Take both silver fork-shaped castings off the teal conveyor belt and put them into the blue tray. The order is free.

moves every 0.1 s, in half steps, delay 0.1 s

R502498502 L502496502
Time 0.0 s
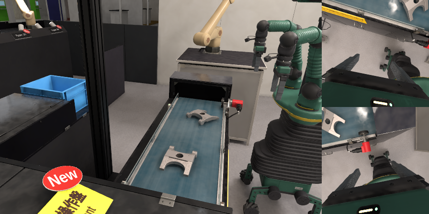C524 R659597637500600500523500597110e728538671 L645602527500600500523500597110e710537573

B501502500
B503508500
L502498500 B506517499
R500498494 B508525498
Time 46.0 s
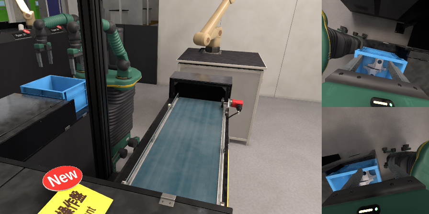C524 R297608669500600500531500595088e333536739 L371605620500600500469500405088e411541687

hold
hold
hold
hold
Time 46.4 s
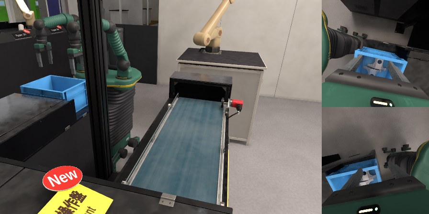C524 R297608669500600500531500595088e333536739 L371605620500600500469500405088e411541687

done
